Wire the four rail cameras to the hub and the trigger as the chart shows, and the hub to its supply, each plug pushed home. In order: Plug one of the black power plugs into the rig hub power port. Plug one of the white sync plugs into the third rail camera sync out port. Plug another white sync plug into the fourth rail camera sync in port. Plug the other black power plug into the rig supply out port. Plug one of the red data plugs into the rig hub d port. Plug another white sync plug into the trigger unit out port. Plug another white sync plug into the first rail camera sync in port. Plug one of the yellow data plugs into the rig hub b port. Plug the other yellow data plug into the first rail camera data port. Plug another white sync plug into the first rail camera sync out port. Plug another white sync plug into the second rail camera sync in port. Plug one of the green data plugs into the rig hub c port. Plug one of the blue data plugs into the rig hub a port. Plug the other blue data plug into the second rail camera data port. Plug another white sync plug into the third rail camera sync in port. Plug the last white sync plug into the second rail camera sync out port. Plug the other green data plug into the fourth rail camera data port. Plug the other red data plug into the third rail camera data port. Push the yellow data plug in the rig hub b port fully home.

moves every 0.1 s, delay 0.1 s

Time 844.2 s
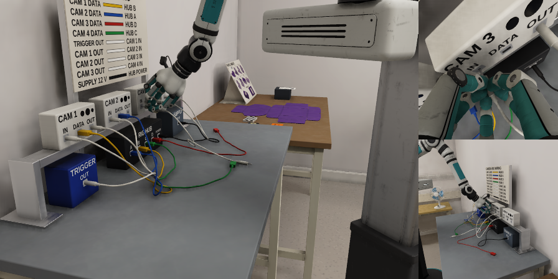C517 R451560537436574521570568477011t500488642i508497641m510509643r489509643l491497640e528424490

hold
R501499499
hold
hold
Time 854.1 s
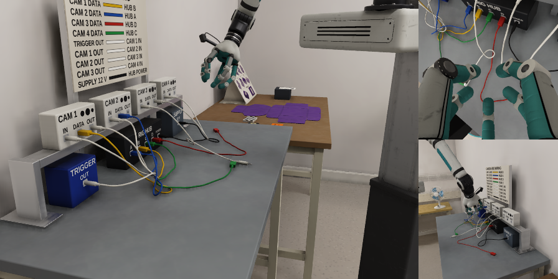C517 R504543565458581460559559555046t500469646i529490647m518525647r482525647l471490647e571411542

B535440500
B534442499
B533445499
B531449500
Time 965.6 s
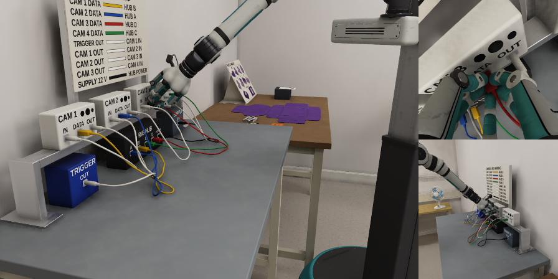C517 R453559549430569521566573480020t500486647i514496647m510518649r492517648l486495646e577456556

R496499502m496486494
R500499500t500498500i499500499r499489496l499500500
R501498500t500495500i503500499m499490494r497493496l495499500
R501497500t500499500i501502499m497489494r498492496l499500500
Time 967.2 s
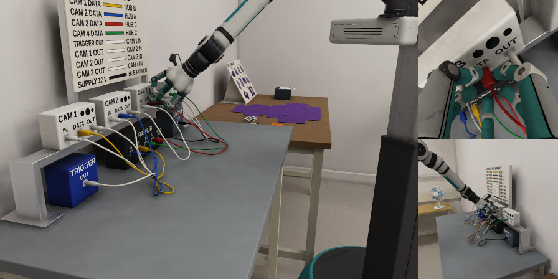C517 R456556549429567521564574480036t500474647i525492647m516521647r484521647l476492646e578450556

R525478494500500497500t500499500
R532482491499500496500t500498500i502499500m501502500r499502500l498499500
R537485489499500495500
R539486488498500494500t500497500i503499500m502503500r498502500l497499500
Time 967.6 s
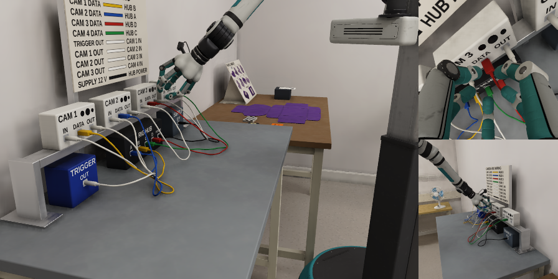C517 R465547546431570520567572480040t500472647i527491647m517522646r483523647l474491646e583436555

R541486488498500494500m501502500
R544485487498500494500
R546485488499500494500r500501500
R543486490499500494500
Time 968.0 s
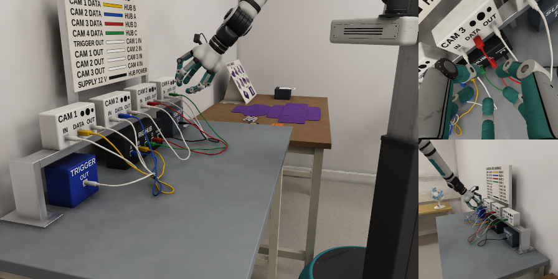C517 R482541541437576518572566478045t500469647i529490647m518525646r482524647l471490646e590421553

R537488491499500494500
R526492493499500496500
R516495496499500497500
R510497498
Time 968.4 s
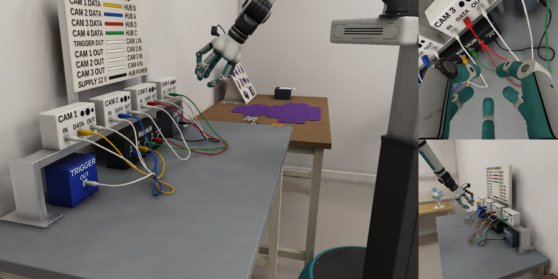C517 R498536537442580517577560477046t500469647i530490647m518525646r482525647l471490646e598411552

R506497499
hold
R502499501
hold
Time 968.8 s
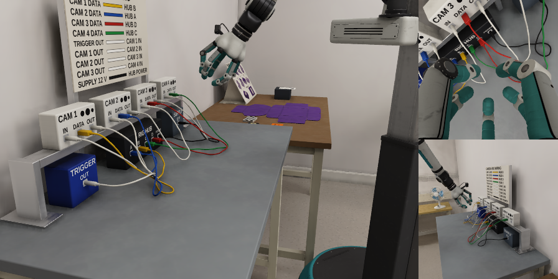C517 R500536536444581516578559477046t500469647i530490647m518525646r482525647l471490646e600409552

hold
hold
hold
R501500501
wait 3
B499502500
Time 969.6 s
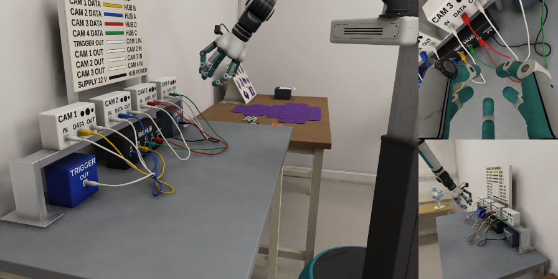C517 R500536536444581516578559477046t500469647i530490647m518525646r482525647l471490646e599409552

B496508500
B492516500
B489524500
B486530499
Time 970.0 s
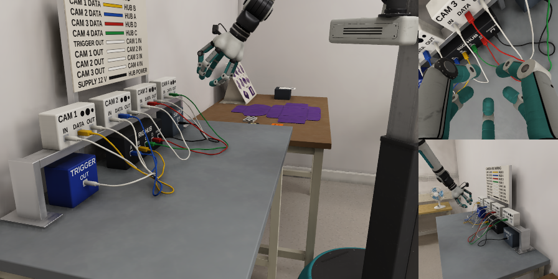C517 R497536532444581516578559477046t500469647i530490647m518525646r482525647l471490646e597409548

B485534499
B484535500
B485533500
B486529499
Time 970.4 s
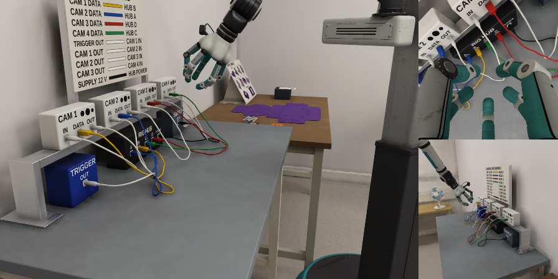C517 R487536519444581516578559477046t500469647i530490647m518525646r482525647l471490646e588409537

B489523500
B493515500
B497507500
hold
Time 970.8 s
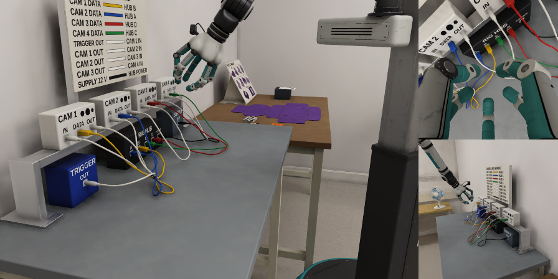C517 R482536512444581517578559477046t500469647i530490647m518525646r482525647l471490646e582409528

hold
hold
hold
hold
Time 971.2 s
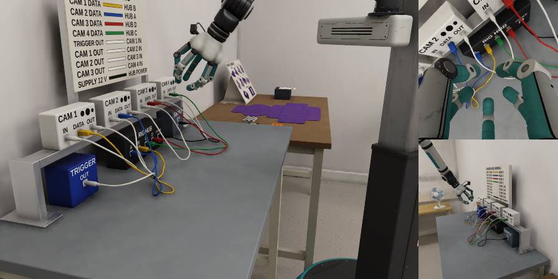C517 R482536512444581516578559477046t500469647i530490647m518525646r482525647l471490646e581409527

hold
hold
R513508494501500503500t500502500i498501500m499499500r501498500l501501500
R525517487502500507500t500505500i495502500m497496500r503496500l504502500
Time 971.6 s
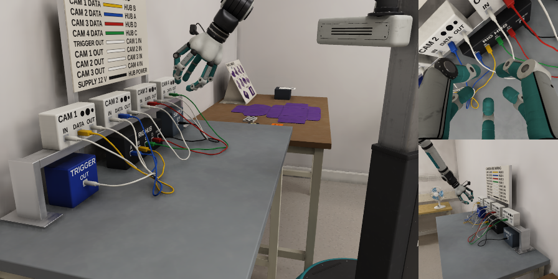C517 R482536512443581517577559477046t500469647i530490647m518525646r482525647l471490646e581409527

R531523481503500510500t500505500m495494500r503496500l508503500
R530526479503500512500t500506500i494502500m497495500r504495500l505502500
R527536479504500514500t500505500i495502500m497496500r503495500l505501500
R521544479504499515500t500506500i494502500m497495500r504495500l506502500
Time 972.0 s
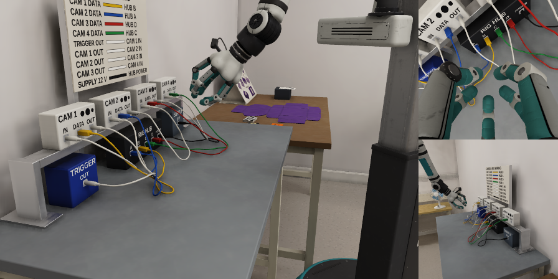C517 R494547504432570520568571480033t500476647i524492647m514520647r486520647l477493647e582413519

R511549483504499516500t500505500i494502500m497495500r503495500l508502500
R500550487504500516500t500505500i494502500m497496500r504495500l505502500
R486548493504500515500t500505500i494502500m497496500r504495500l505502500
R473542499504500513500i497501499r502497499l502501499
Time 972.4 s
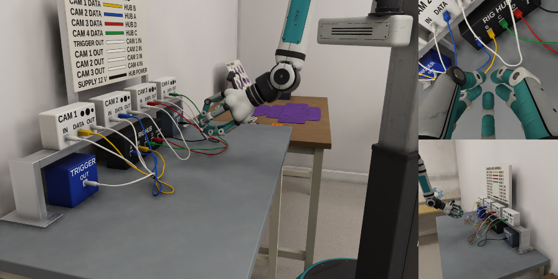C517 R496568496418552524550585486021t500482647i517495647m511515647r489515647l483495647e577435504

R465531506503500510500t500504498i494502497m496495497r504495497l507502497
R464520510501500507500t500501500i498500500m499499500r501498500l502500500
R471511510501500504500t500501499i498500499m499498499r501498499l501500499
R479506509501500502500t500504499i495501498m497496498r503496498l504501498
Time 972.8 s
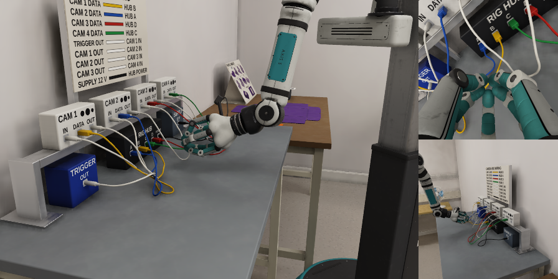C517 R482580498412540526538592489012t500486646i513496646m508512646r492511646l487496646e571459504

R486502506500500502500t500500501i500500501m500500501r500501500l500500501
R492500505t500501500i499501500m499499500r501499500l501500500
R496499503t500499501i502500501m501501501r499502501l499500501
hold
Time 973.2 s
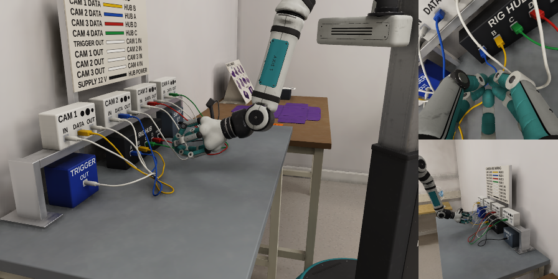C517 R476581500411537526536593489010t500487646i512496646m508511646r493510646l488496646e569465506

hold
hold
R489498504
R478497509
R474497511
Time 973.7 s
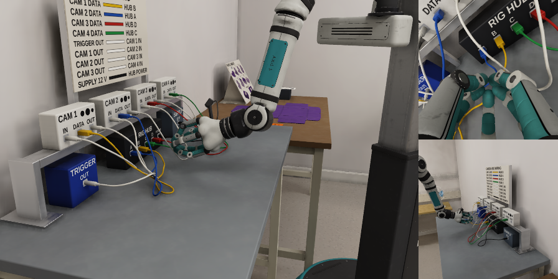C517 R474581501411538526536593489012t500486647i513496647m508511647r492511646l488496646e568466507

R476498512
R479498515
R483499518m500501500r499500500l499500500
R488501519
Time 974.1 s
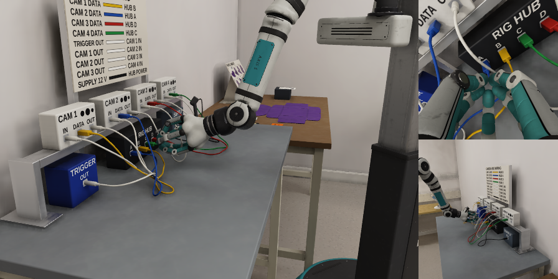C517 R464581506411538526536593489012t500486647i513496646m508511647r492511646l488496646e566469513

R492502518t500499499i501499500m501501500r499501500l498499500
R496502517t500496499i504498500m502503500r498503500l496499500
R497501514t500498500i502499500m501501500r499501500l498499500
R499500510t500496500i504499500m502503500r498503500l496499500
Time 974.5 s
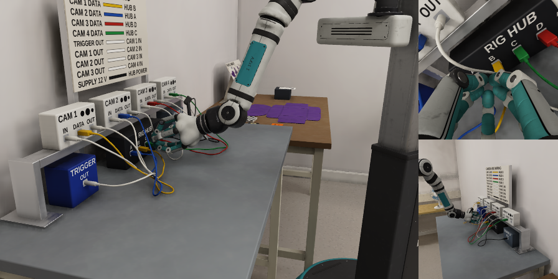C517 R459582513411538526536593489014t500485646i514496646m509512646r491512646l486495646e563470518

R500500506t500495500i505498500m503504500r497504500l495498500
R501499503t500496500
R501499502
Rl499500501
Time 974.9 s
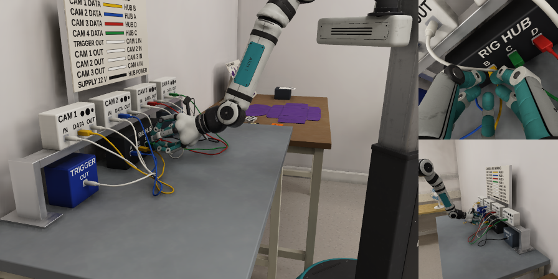C517 R459582516411538526536593489024t500480646i518494646m512516646r488516646l481494646e563470520

hold
R500499501t500498500i502500500m501502500r499502500l498499500
R496500503t500497500i503499500l498499500
R492501505m501502500r499502500
R490506506
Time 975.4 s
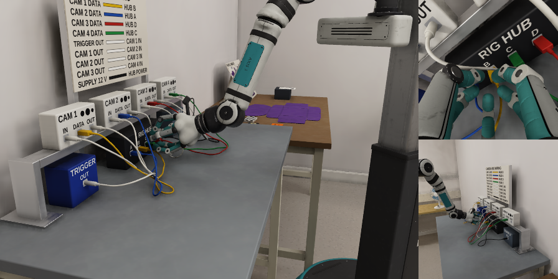C517 R458582517411538526536593489029t500478646i521493646m513518646r487518646l479493646e562471520

R490510505t500502500i500500501m499499500r501499500l501501500
R493510503t500501500i500501500m500499500r500499500
R497508501t500504499i495502498m497495498r503495498l506502498
R499506501t500501500i499501500m500499500r500499500l501500500
